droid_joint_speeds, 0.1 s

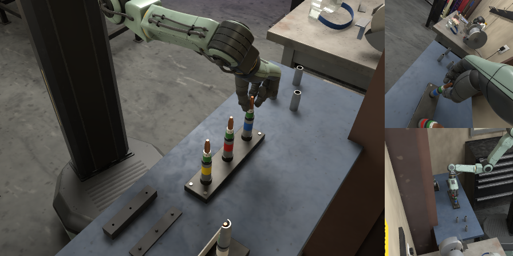R joints -8 25 75 37 -98 -84, 590 195 153, 1 0 -100, -15 99 0, 15, tips 20 39 149, 31 73 150, 8 73 150, -13 48 79. Torso joints 844. Base. Camera 1077 -351 767, -57 43 -70, 60 80 0

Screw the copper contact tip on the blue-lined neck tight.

[-0.09, 0.38, -0.64, -0.12, -0.43, -1.03, 0.91, 0.000, 0.024, 0.000, 0.000, -0.020, 0.000, 0.000, -0.024, 0.000, 0.000, 0.000, 0.000, 0.000, 0.000, 0.000, 0.00]
